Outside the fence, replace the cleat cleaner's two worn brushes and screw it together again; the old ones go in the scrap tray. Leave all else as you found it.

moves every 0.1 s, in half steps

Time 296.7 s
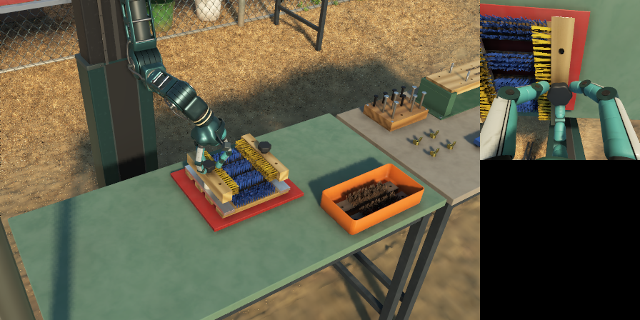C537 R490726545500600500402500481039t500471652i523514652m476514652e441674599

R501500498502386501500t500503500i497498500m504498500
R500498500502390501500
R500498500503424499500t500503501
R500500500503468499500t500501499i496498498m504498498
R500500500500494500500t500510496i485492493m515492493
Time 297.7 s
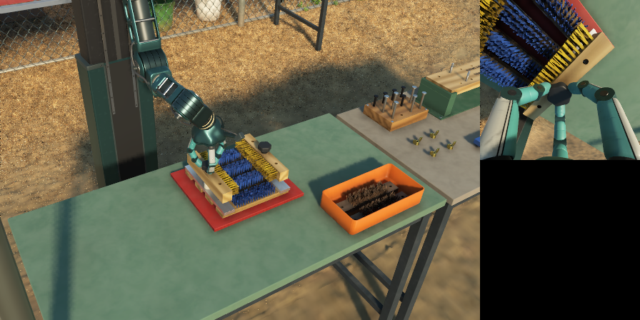C537 R490726544499600500422499438032t500475651i521512651m479512652e445671591

R500500500498612499500
R500500500498612499500
R502500501498614499500t500516493i478487488m522487488
R502498501500612500500t500507497i490494496m510494496
R502498501500606500500t500499500i500500501m500500501
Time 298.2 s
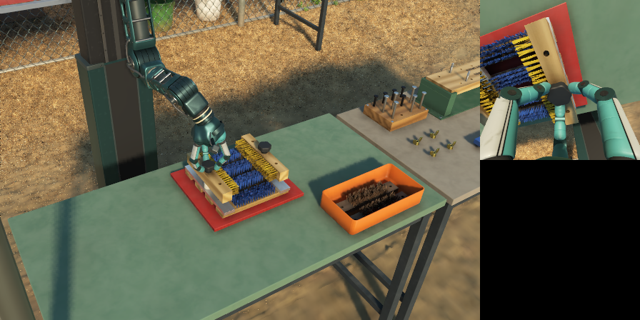C537 R490726545499600501407499536033t500474651i521512652m479512652e438675605

R503500499498546499500t500499500i501500500m499500500
R501500498498460499500t500498500i501501499m499501499
R500502500500406500500i501500499
R501502498502388501500
R501500498503386499500
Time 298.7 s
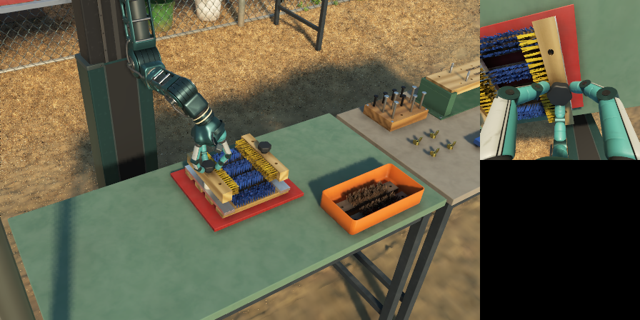C537 R490726545499600500400499506038t500472651i523513652m477513652e439675602

R501498498501386498500t500498501i501501501m499501501
R500498500501386498500t500502501i497498501m499501501
R500500500502386501500t500503501
R500500500502444501500t500504500i497498500
R500500500502534501500t500504499i494497498m506497498
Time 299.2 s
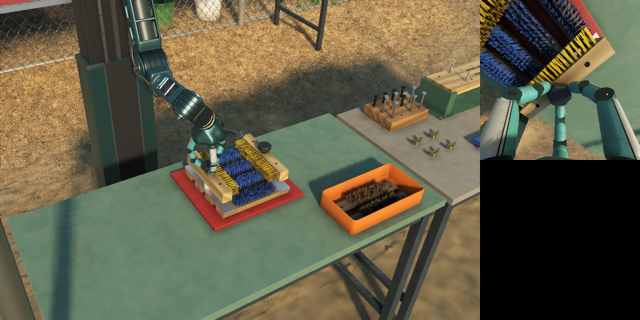C537 R490726544500600500433500426037t500473653i522513653m475514653e446670589

R497500501500594500500t500511495i485491492m516491493
R497498503500612500500t500515493i481489489m520488490
R499498504500616500500t500515493i481489489m520488490
R499498502500616500500i480489489
R501498503498612499500t500507498i490494496m510494496
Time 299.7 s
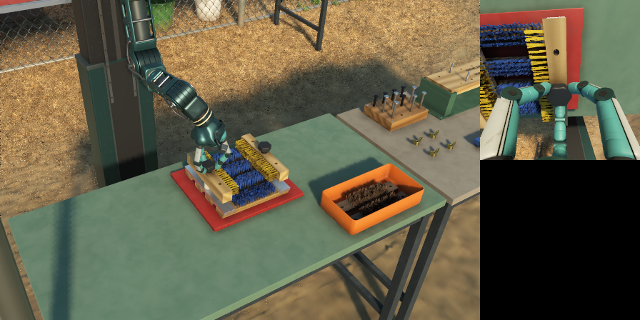C537 R490726544499600501401499512033t500475651i520511652m477513652e439675602

R501498503498610499500t500499500i500500501m500500501
R501496503498562499500t500498500i501501500m499500500
R502498501498478499500t500498500i501501500m499501500
R502502501500416500500t500498500i501501499m498501499
R501502498500392500500
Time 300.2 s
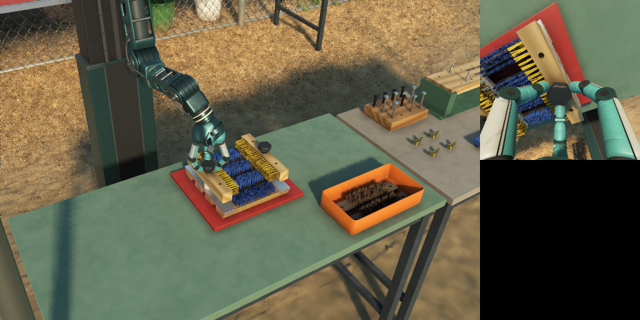C537 R490726545500600500408500539038t500472652i522513653m476514652e438675605

R501498498500386500500t500499500i501500499
R501498498501386498500t500501500
R501500498501386498500t500504500m503498500
R501500498500386500500i501501501m503498501
R500498500500428500500t500504501
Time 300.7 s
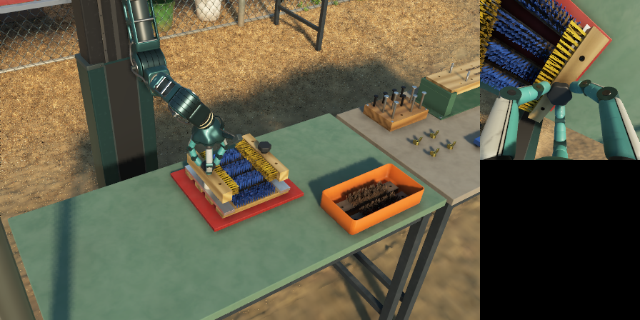C537 R490726544500600499426500433038t500473652i524514652m476514652e445671590

R500500500502516501500t500501500m499500500
R498500499502586501500t500507497i490494496m510495495
R498500499500612500500t500513494i482490492m517490491
R500498500498614499500t500516493i480488490m520488490
R500498500498614499500t500518492i480488489m521488489
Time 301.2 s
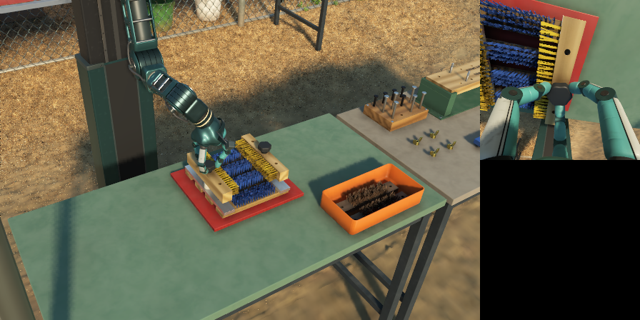C537 R490726545500600501403500477033t500475652i521512652m478512651e440674599

R500498500498612499500t500510496i488493495m512493495
R500498500500610500500t500501500i499500500m501500500
R502498501498576499500t500499500i501501500m499501500
R500498500498494499500t500498500i502501500m498501500
R500500500500424500500t500498500i502501500
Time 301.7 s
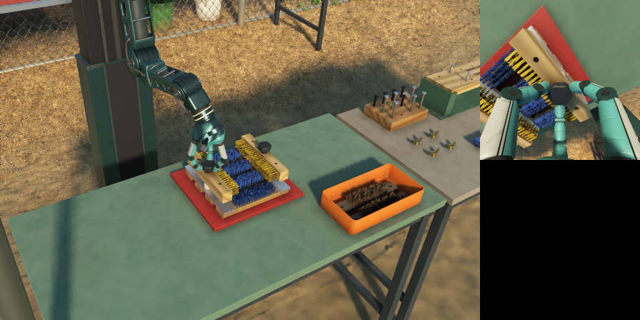C537 R490726545500600500414500550037t500473652i523513652m477513652e437676607

R501500498502394501500t500498500m499501500
R501500498500386500500
R501500498500386500500t500499500i501501500
R502500501500386500500t500504500i497498500m502499501
R500498500502386501500t500505500m503498501
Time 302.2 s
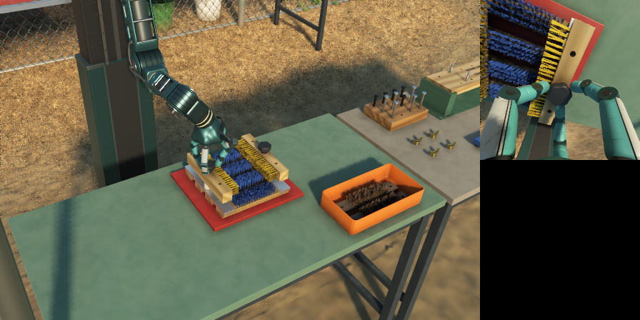C537 R490726544499600499412499453039t500472652i524514652m476514652e443672594

R500498500503400499500
R501500498503442499500t500505498i494497498m506497498
R500500500t500513494i485491492m516491492
hold
Rt500510495i488493494m513492493
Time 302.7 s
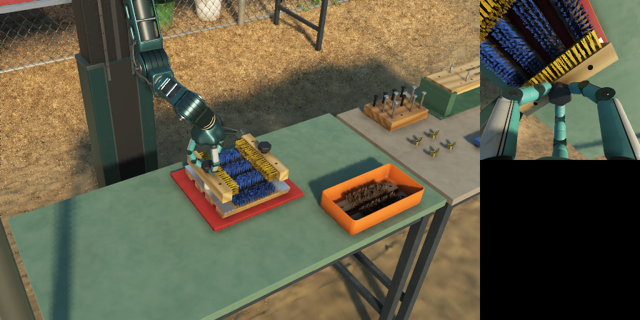C537 R490726545500600500442500418033t500475652i521512651m478513652e447669587

R500500500500514500500t500510496
R498500499499554502500i487493494m514492493
R498498499499594502500t500512495i486492493m516491492
R500498500498612499500t500513495i484491493m517490492
R500500500498614499500t500515494i482490491m520489490
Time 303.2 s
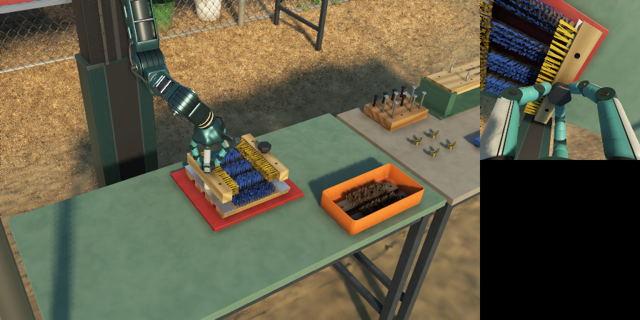C537 R490726544499600500407499463033t500475652i521512651m478513652e442673595

R499498502498614499500t500517492i479488489m522487488
R499498502498614499500t500512495i486492493m515491492
R500500500500612500500t500503499i497498499m503498499
R500498500498588499500t500499500i501500500m499500500
R500498500498510499500t500498500i501501500m499501500
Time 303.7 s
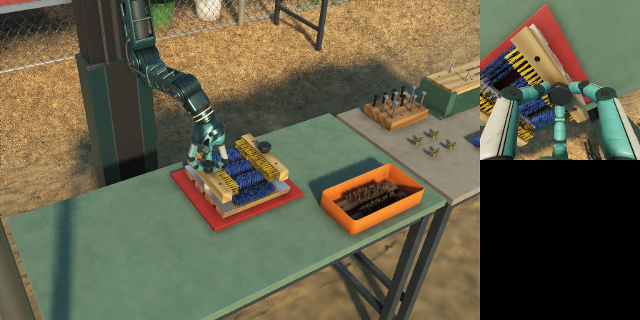C537 R490726544500600500417500556035t500474652i522513652m477513652e437676607

R500500500500434500500t500498500i502501500m499501500
R500502500502396501500t500498500m499501500
R500500500500388500500
R500500500501386498500
R501500498501386498500t500502500i499499500m502499500
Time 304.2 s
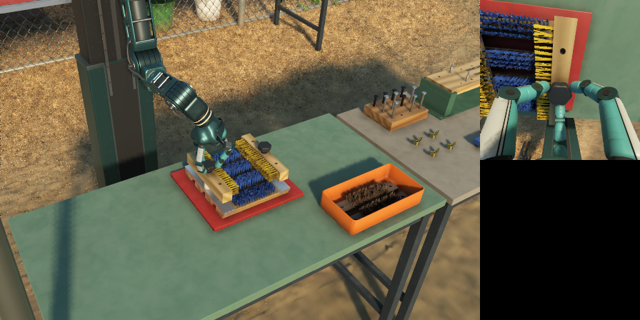C537 R490726545500600500403500477039t500471652i524514652m476514652e441674598

R501498498502386501500t500504500i497498500m504498500
R503498499502402501500
R502500501502480501500t500503499i497498499m504498499
R500500500500564500500t500510496i487493494m514492493
R497500501500606500500t500514494i482490491m521488489
